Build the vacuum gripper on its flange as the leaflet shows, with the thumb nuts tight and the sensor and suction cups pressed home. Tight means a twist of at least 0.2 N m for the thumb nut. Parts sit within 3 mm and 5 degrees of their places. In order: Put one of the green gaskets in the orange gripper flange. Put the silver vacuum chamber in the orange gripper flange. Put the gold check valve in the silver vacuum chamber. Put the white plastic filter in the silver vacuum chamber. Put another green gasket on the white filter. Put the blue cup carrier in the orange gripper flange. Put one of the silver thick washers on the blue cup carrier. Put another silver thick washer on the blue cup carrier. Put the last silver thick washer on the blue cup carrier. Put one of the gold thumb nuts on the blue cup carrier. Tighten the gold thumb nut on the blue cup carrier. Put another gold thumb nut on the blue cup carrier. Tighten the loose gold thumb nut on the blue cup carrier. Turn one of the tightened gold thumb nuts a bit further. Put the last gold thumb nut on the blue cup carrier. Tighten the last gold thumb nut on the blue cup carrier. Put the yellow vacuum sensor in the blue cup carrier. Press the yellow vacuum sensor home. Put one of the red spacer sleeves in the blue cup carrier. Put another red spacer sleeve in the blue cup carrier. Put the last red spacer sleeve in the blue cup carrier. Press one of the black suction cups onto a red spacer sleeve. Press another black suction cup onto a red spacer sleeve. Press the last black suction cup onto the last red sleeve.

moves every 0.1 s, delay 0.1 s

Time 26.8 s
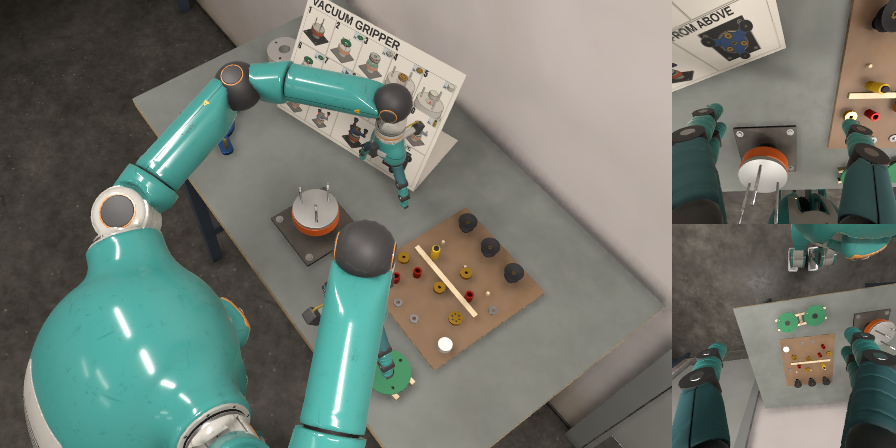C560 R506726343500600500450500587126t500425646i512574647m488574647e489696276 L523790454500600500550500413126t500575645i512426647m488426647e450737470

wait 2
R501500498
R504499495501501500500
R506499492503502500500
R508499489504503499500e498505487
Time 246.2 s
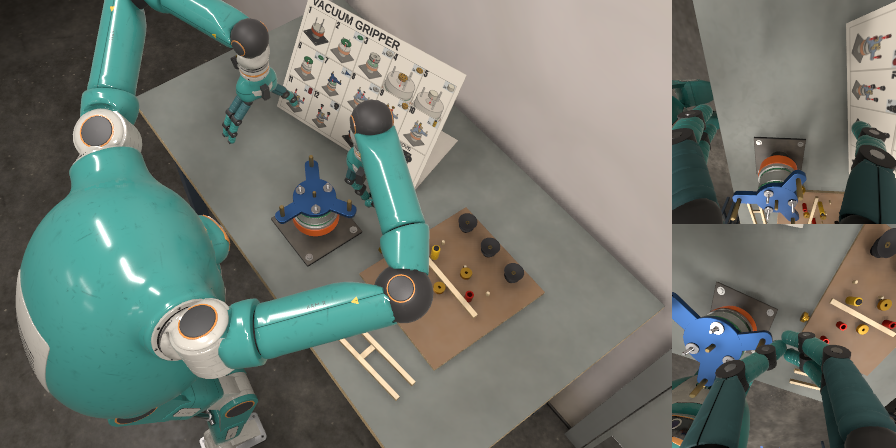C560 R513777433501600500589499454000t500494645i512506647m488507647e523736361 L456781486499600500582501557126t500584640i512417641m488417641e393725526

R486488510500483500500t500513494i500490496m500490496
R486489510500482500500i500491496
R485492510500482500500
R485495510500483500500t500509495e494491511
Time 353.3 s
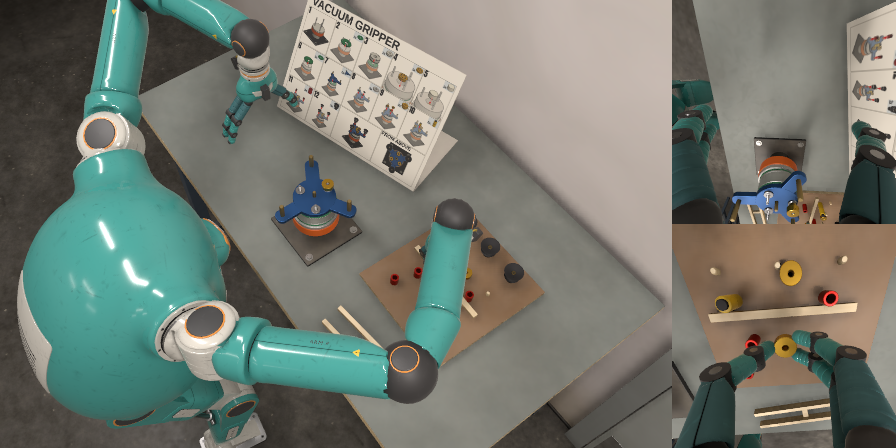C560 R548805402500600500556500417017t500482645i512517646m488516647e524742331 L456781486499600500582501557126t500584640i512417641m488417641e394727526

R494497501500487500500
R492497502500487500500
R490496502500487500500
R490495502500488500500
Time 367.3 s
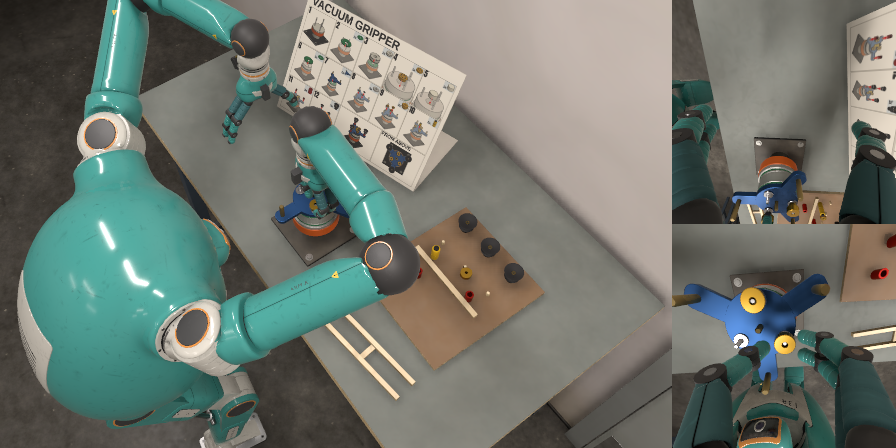C560 R486782434500600500557500418030t500476645i512523647m488523646e517721366 L456781486499600500582501557126t500584640i512417641m488417641e394728526

R500501499500450501500e505511501
R500500499500449500500
R499500499500449500500
R499503499500449500500
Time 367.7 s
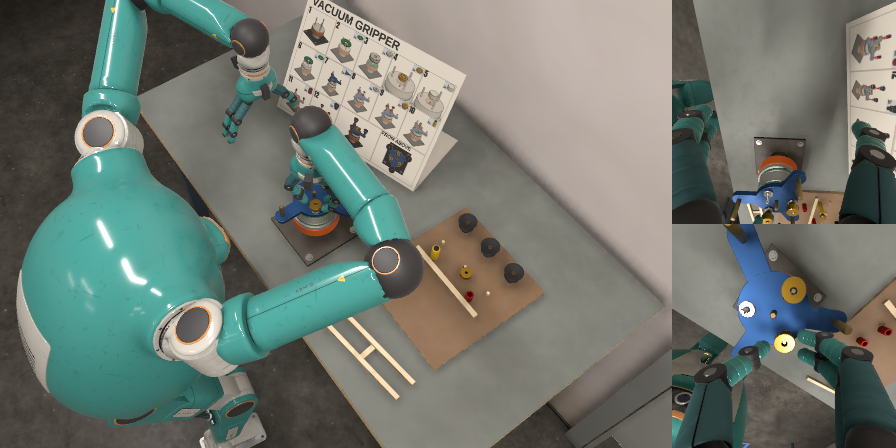C560 R486782433500600500599500487030t500476645i512523647m488523646e519725366 L456781486499600500582501557126t500584640i512417641m488417641e393726526

R500499500501449500500e503509501
R501499500500449500500
R501500499500450500500
R500500499500449500500
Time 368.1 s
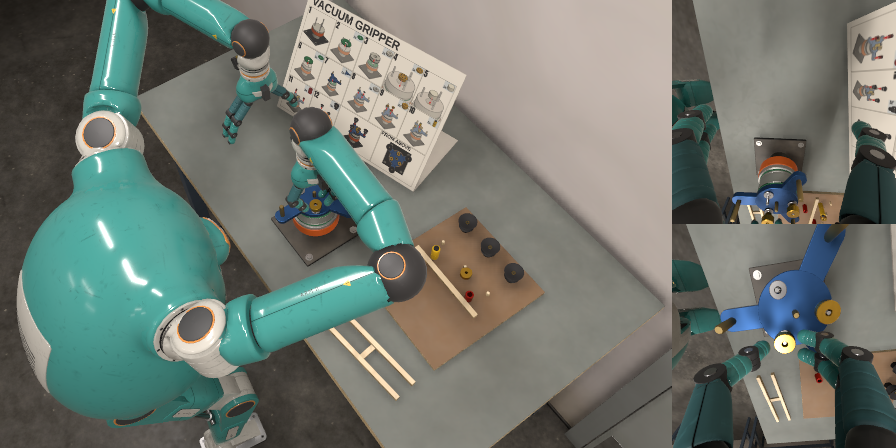C560 R486782433500600500586500551030t500476645i512523647m488523646e521730367 L456781486499600500582501557126t500584640i512417641m488417641e394727526

R500500499500449500500e502509502
R501500500500449500500
R501500500500454500500
R501501500500462500500
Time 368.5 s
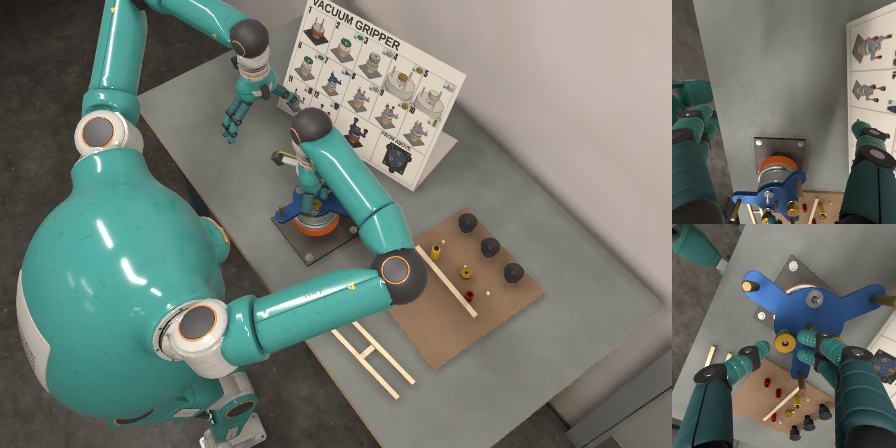C560 R487782433500600500528500596030t500476645i512523647m488523646e522735368 L456781486499600500582501557126t500584640i512417641m488417641e393726526

R500501500500474500500
R500503500500488500500
R500505500
R500505500
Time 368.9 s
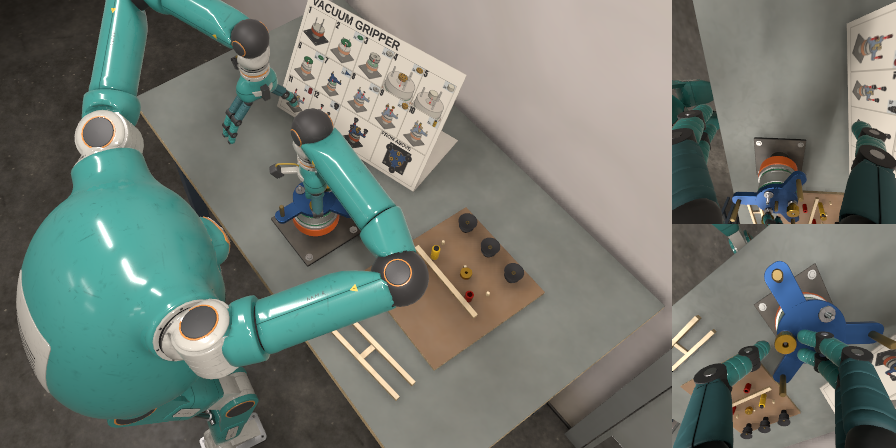C560 R487783433500600500488500599030t500476645i512523647m488523646e522738369 L456781486499600500582501557126t500584640i512417641m488417641e394726526

hold
R500501500
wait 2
Rt500505500i500495500m500496500
hold
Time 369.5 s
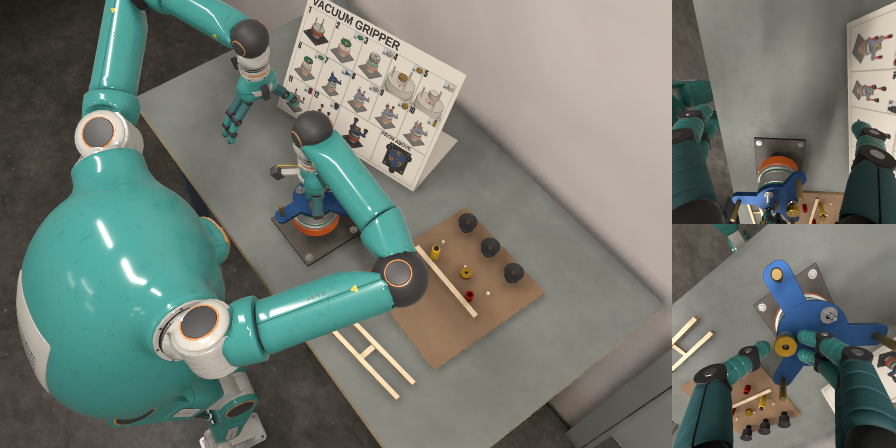C560 R487784433500600500488500599029t500476645i512523647m488523646e523739369 L456781486499600500582501557126t500584640i512417641m488417641e393726526

Rt500505500i500495500m500496500
Rt500505500i500495500m500496500
Rt500502500i500498500m500496500
Rt500500499i500500499m500496500
Rt500503499i500498499m500499500
Rt500507498i500494499m500497499
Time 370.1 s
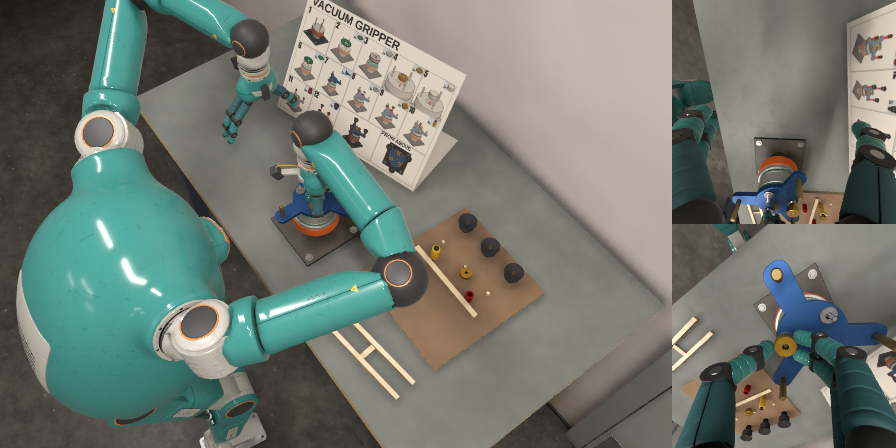C560 R487784433500600500488500599018t500482646i512518647m488517647e523739369 L456781486499600500582501557126t500584640i512417641m488417641e393726526

Rt500510497i500493498m500496498
Ri500493498m500495498
R500500500500507500500
R500500500500519500500
R500500501500533500500
R499500501500545500500
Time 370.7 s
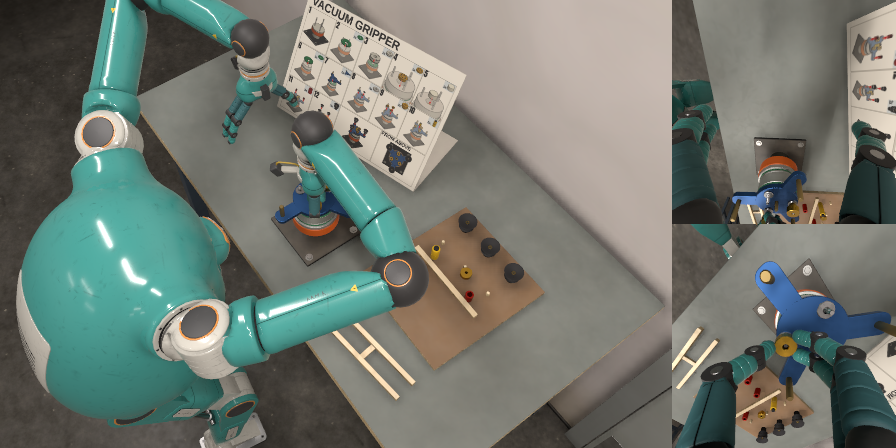C560 R487784433500600500508500600018t500482645i512517647m488517646e523738368 L456781486499600500582501557126t500584640i512417641m488417641e393726526

R499500501500550500500e498489498
R500500501500552500500t500510497i500493498m500494498
R500500501500553500500
R500500501500553500500t500511496i500492498m500493498
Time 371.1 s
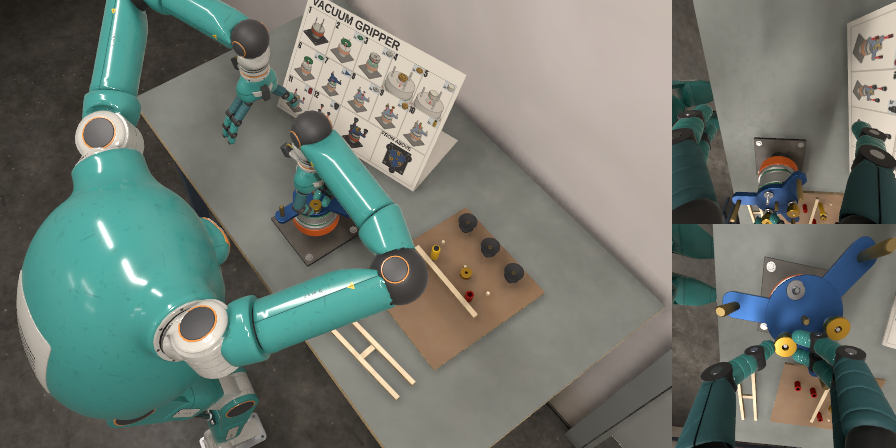C560 R486784433500600500573500568017t500482646i512517646m488517646e522734368 L456781486499600500582501557126t500584640i512417641m488417641e394727526

R500500501500553500500e497488498
R501500501500552500500
R501500501500552500500
R501500501500552500500i500492497
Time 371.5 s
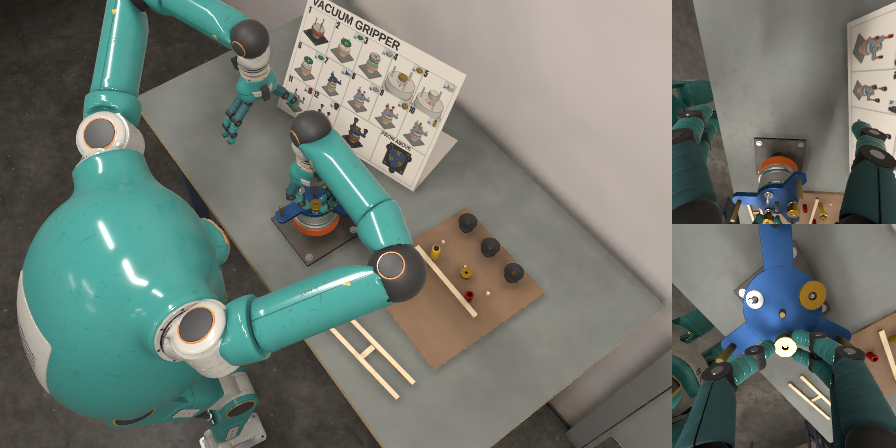C560 R486784433500600500600500507017t500482646i512516647m488516646e521730367 L456781486499600500582501557126t500584640i512417641m488417641e394727526

R501500501500553500500e496487499
R501500501500553500500
R501500501500552500500
R501500501500553500500e496489499
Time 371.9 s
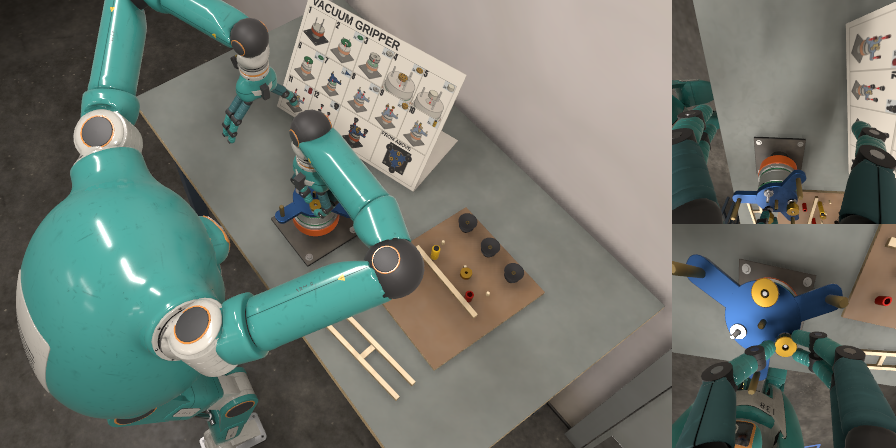C560 R486784433499600500569500428017t500482646i512516647m488517646e519725366 L456781486499600500582501557126t500584640i512417641m488417641e393725526

R501500501499553500500 Le500502500
R501500500500553500500e494487498
R501500500500553500500
R501499500500552499500
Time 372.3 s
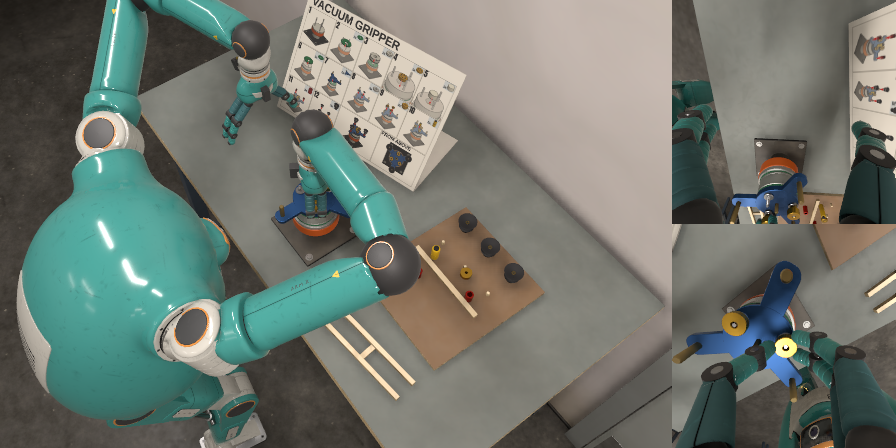C560 R486784434499600500507500400016t500483645i512516646m488517646e517721366 L456782486498600499582502557126t500584640i512417641m488417641e394727526

R501500500500552500500
R501500500500553500500e494486498
R501500499500552500500
R501500499500552500500
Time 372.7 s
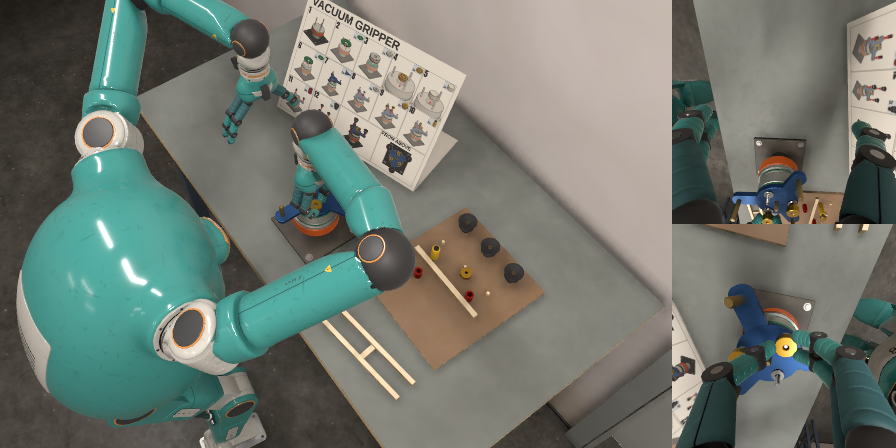C560 R487784434500600500428500431017t500483645i512517646m488517647e515716365 L456781486499600500582501557126t500584640i512417641m488417641e393726526

R500500499500553501500t500509497i500493498e492488499
R500500499500553500500t500508497i500494498m500494497
R500500500500552500500t500509497m500493497
R500500500500552500500i500493498
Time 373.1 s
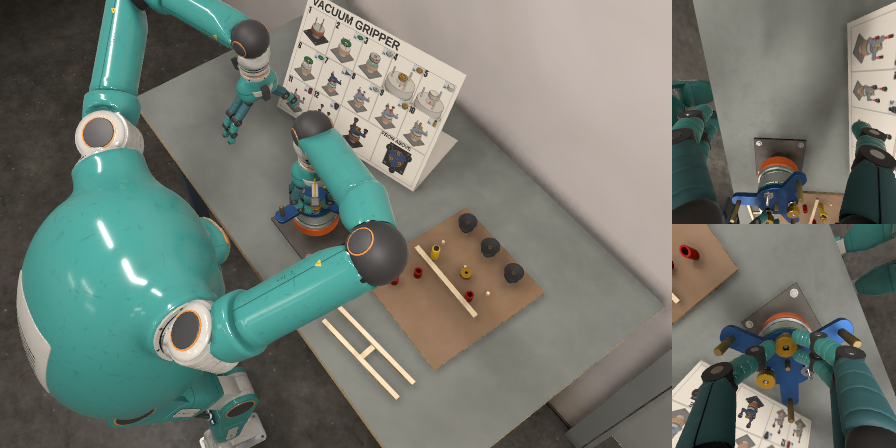C560 R487784434500600500400500502017t500483645i512517646m488517646e512710365 L456781486499600500582501557126t500584640i512417641m488417641e394726526

R500500500500548500500t500508497i500494498e490486501
R500500500500540500500t500509497i500493498
R500500500500527500500
Rt500510496
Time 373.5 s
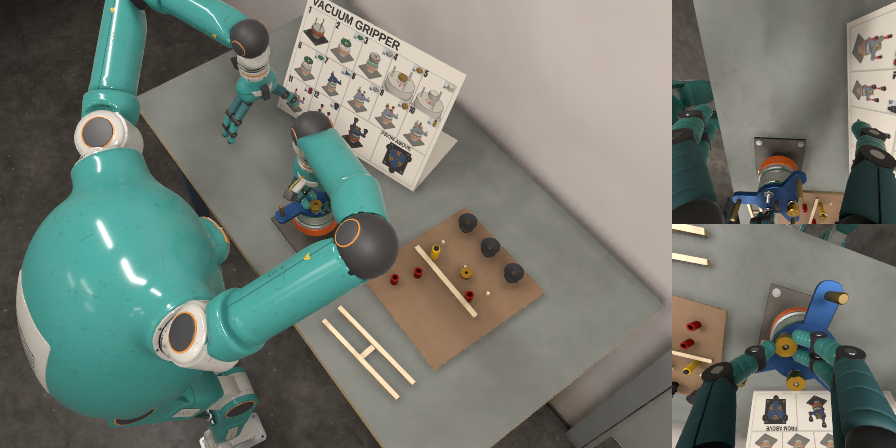C560 R487784433500600500421500562017t500483645i512517646m488517646e508705365 L456781486499600500582501557126t500584640i512417641m488417641e393726526

R500500501500503500500t500511496i500492498m500492498
Rm500492497
hold
Rt500505498i500496499m500496499
Rt500501500i500500499m500501500
Rt500499500i500502500m500502500
R500500500t500498500i500503500m500503500
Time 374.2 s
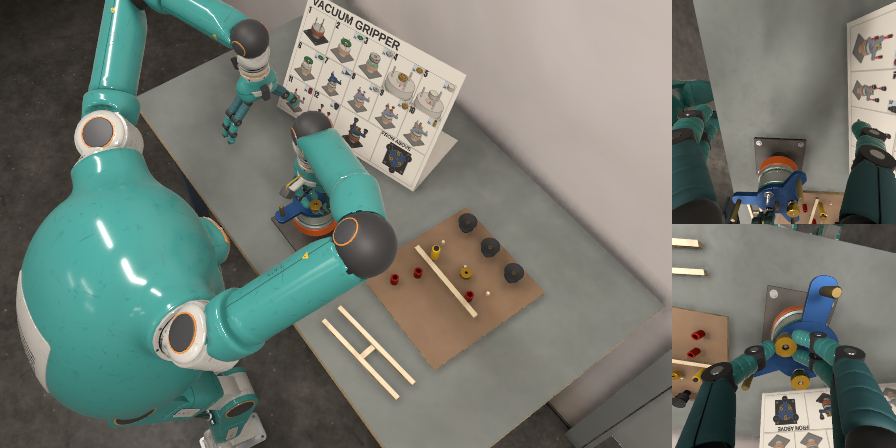C560 R487784433500600500425500567018t500482646i512517647m488517646e507704365 L456781486499600500582501557126t500584640i512417641m488417641e393726526

Rt500496500i500504500m500504500
Rt500495500i500505500m500505500
R500500500m500503500
Ri500502500
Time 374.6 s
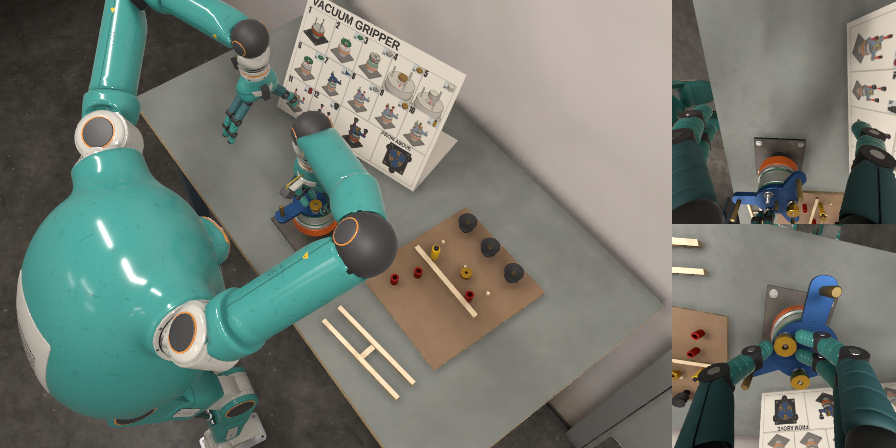C560 R487784433500600500425500566026t500478646i512521647m488521646e507704365 L456781486499600500582501557126t500584640i512417641m488417641e393726526

hold
hold
R500499500
R500497500
R500495500
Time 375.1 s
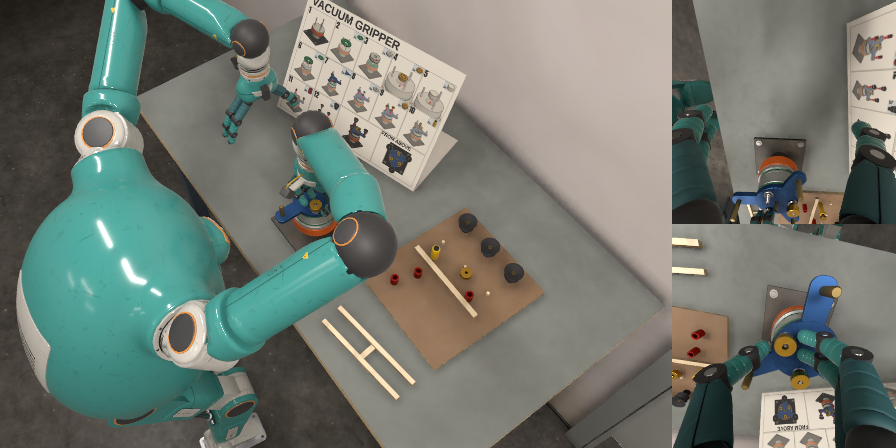C560 R487784433500600500425500566030t500476646i512523647m488522646e507704365 L456781486499600500582501557126t500584640i512417641m488417641e393726526

R500495500
R500497500500493500500
R500499500500480500500
R501500501500467500500
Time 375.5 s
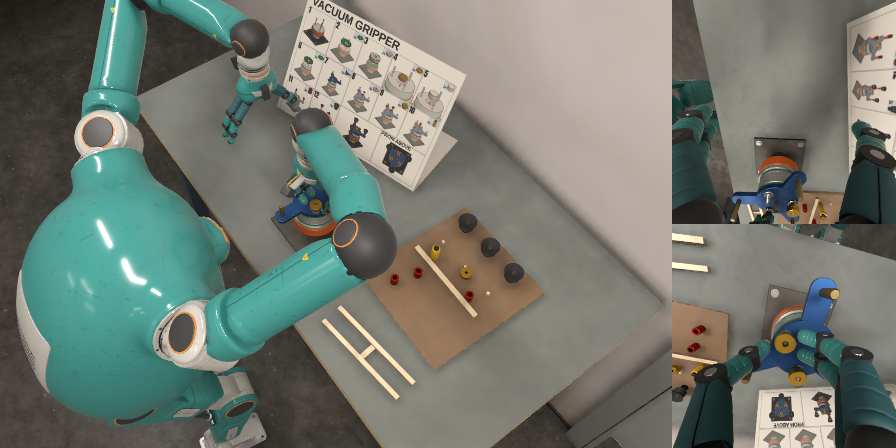C560 R487782433500600500420500560030t500476646i512523647m488522646e507704364 L456781486499600500582501557126t500584640i512417641m488417641e393726526

R501500501500456500500
R500500501500450500500e508512500
R500500500500448500500
R500500500500447500500
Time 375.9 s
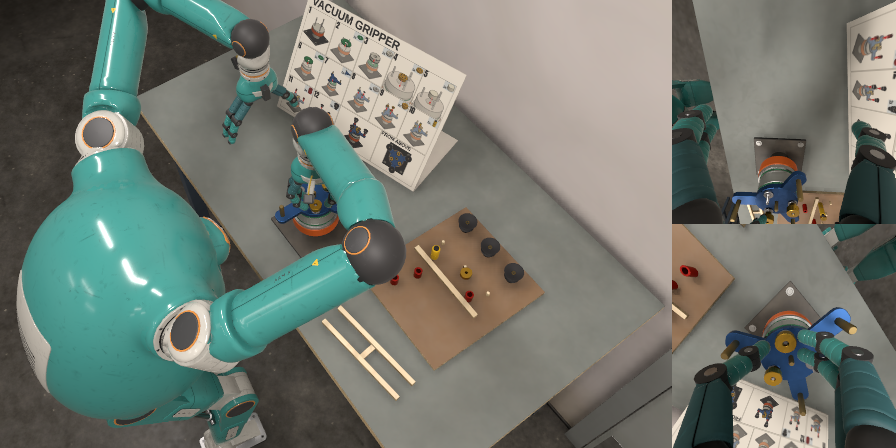C560 R487782434500600500400500499030t500476646i512523647m488522646e511708364 L456781486499600500582501557126t500584640i512417641m488417641e393726526

R500500501500447500500
R500501501500448500500e506510502
R499500500500448500500
R499500500500448500500
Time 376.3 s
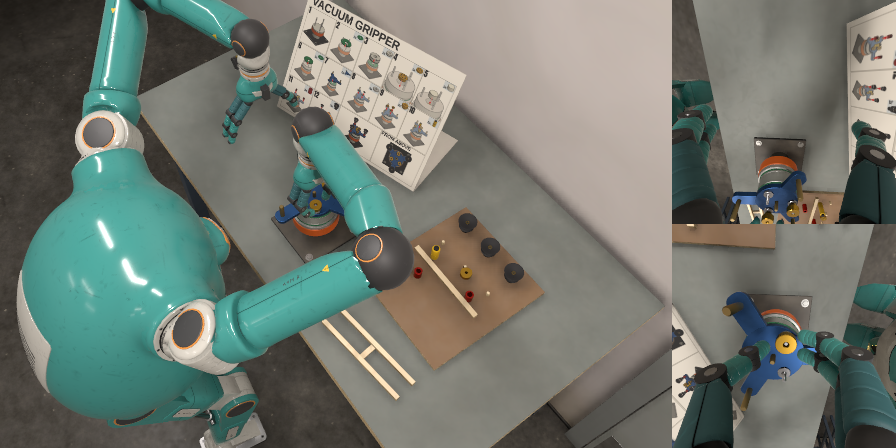C560 R487782434500600500424500435030t500476646i512523647m488522646e514714365 L456781486499600500582501557126t500584640i512417641m488417641e393726526

R499501500500448500500
R499500501500447500500
R499500500500447500500e504510502
R499500500500447500500
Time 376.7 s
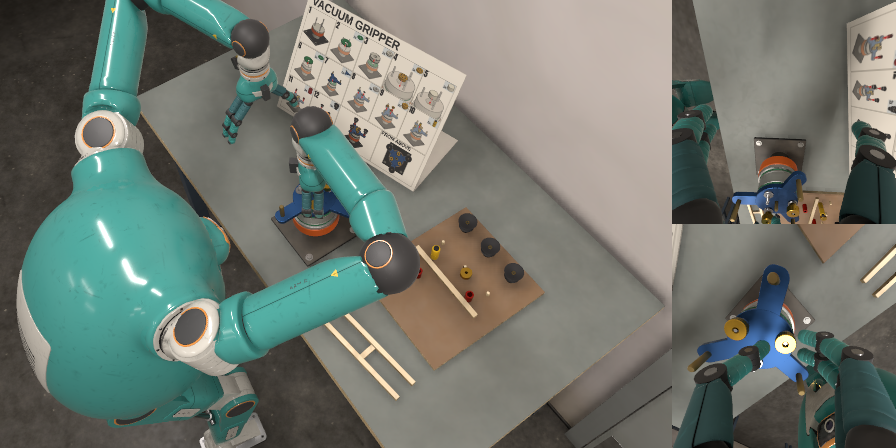C560 R486782434500600500501500400030t500476646i512523647m488522646e517720366 L456781486499600500582501557126t500584640i512417641m488417641e393726526

R499500500500447500500
R500500500500448500500e504510502
R500500500500448500500
R500500499500448500500
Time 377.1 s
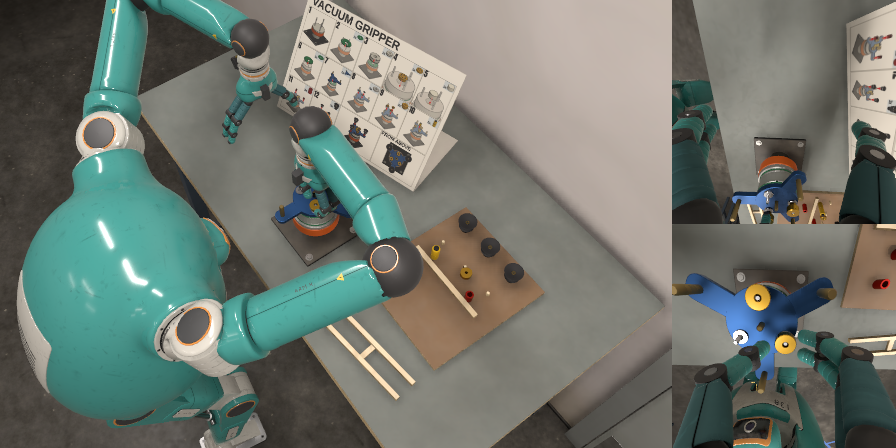C560 R486782434500600500571500430030t500476646i512523647m488522646e519724366 L456781486499600500582501557126t500584640i512417641m488417641e393727526

R500500499500448500500e504510501
R500500499500448500500
R499500500500447500500
R500501500500447500500e503510502
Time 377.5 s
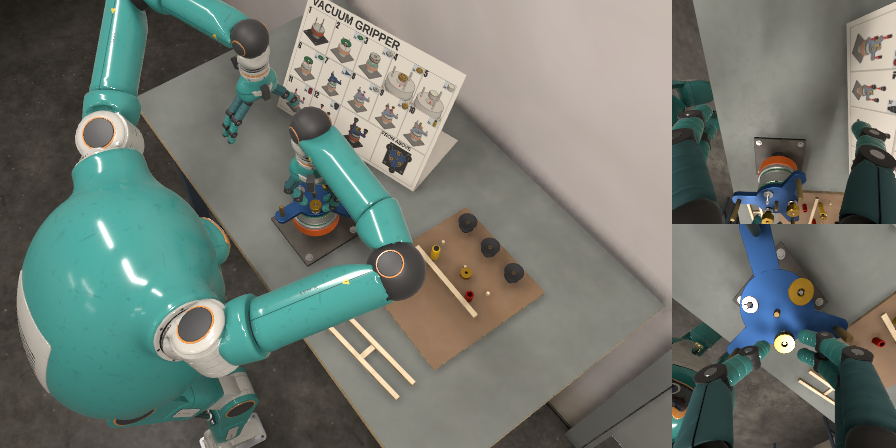C560 R486782433500600500600500500030t500476646i512523647m488522646e520729367 L456781486499600500582501557126t500584640i512417641m488417641e393726526

R500500499500447500500
R500500499500448500500
R500500500500448500500
R501500500500448500500e502509502
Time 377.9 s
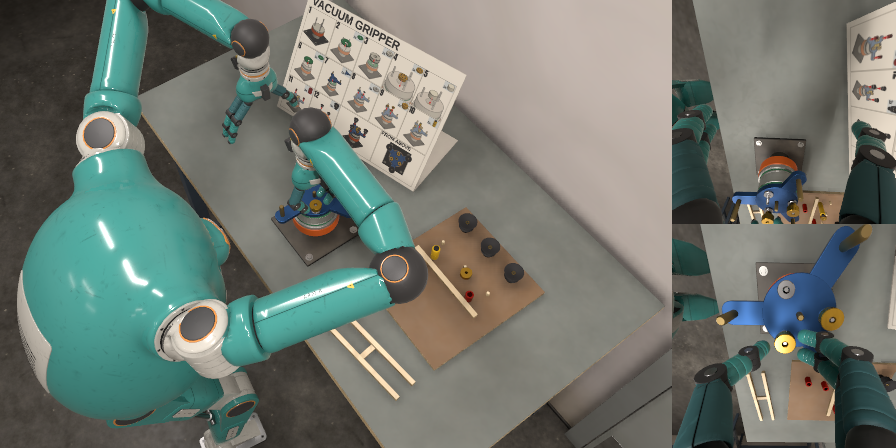C560 R486782433500600500571500571030t500476646i512523647m488522646e522734368 L456781486499600500582501557126t500584640i512417641m488417641e394727526

R501500500500447500500
R501500499500451500500
R500500499500461500500e500506501
R500502500500474500500
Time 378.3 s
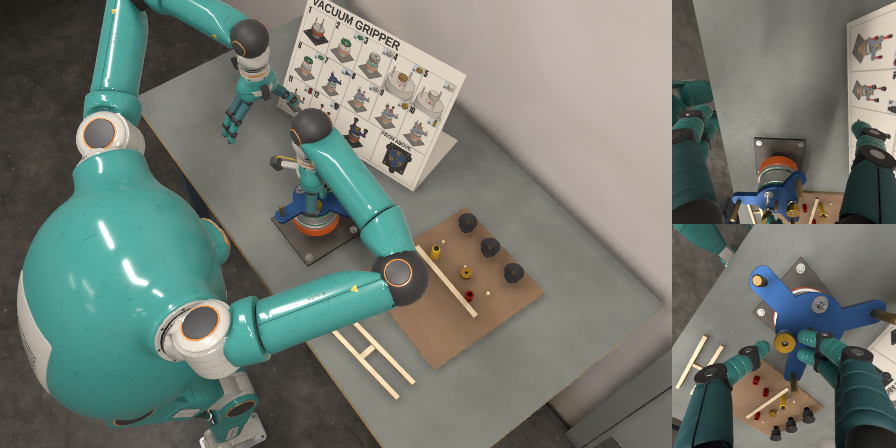C560 R487782433500600500512500599030t500476646i512523647m488522646e523738369 L456781486499600500582501557126t500584640i512417641m488417641e394727526

R500503500500488500500
R501508500
R501503500
R500502500500500500500
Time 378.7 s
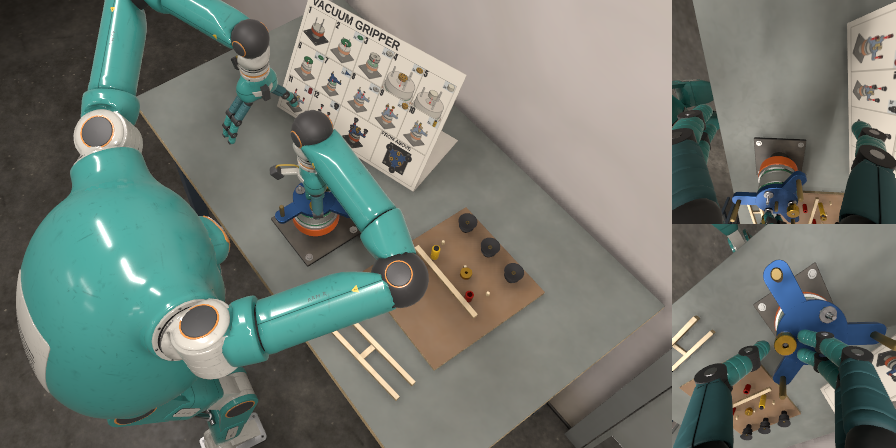C560 R487784433500600500489500599030t500476646i512523647m488522646e523740369 L456781486499600499582501557126t500584640i512417641m488417641e393725526

R499501500
hold
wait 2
Rt500506500i500495500m500496500
hold
